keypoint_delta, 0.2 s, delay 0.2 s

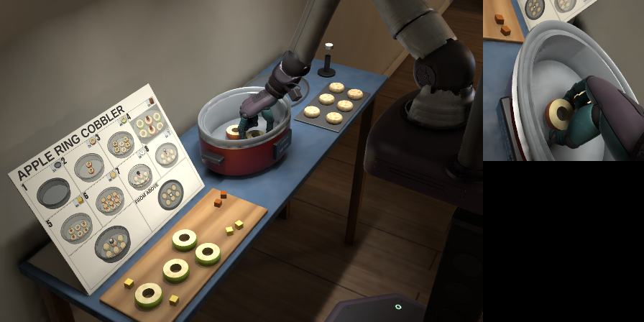R 25 835 1250, 0 100 0, -98 0 -17, 34, tips 15 12 125, 15 77 125, 6 45 63, -10 43 56, -22 41 51. Base. Camera 890, -1 59 81, 100 2 0

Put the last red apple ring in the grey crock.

R500504500486500497515500502t500513499i501488499m500500500r500500500l500500500
